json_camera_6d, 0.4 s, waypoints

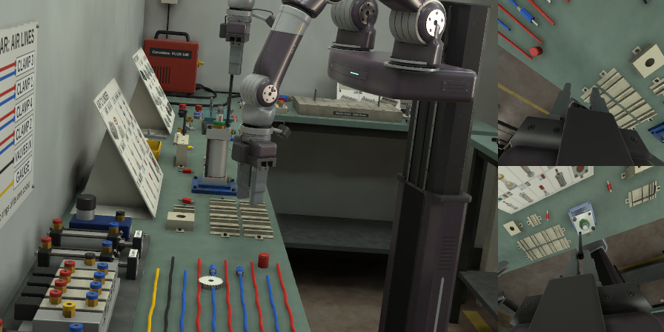R -36 -249 2016, -9 97 23, 12 -22 97, 12. L 2 63 1653, -9 97 23, -57 -24 78, 39. Base. Camera 543, 9 -97 -22
{"right": {"position": [-0.036, -0.249, 2.016], "rotation": [-0.989, -0.116, 0.095, 0.119, -0.222, 0.968], "gripper": 0.012}, "left": {"position": [0.002, 0.063, 1.653], "rotation": [-0.815, 0.060, -0.576, -0.572, -0.237, 0.785], "gripper": 0.039}, "base": [0.000, 0.000, 0.000]}

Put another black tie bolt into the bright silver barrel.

{"right": {"position": [-0.043, -0.171, 2.036], "rotation": [-0.989, -0.113, 0.097, 0.120, -0.223, 0.967], "gripper": 0.000}, "left": {"position": [0.002, 0.063, 1.652], "rotation": [-0.815, 0.060, -0.576, -0.572, -0.237, 0.785], "gripper": 0.039}, "base": [0.000, 0.000, 0.000]}
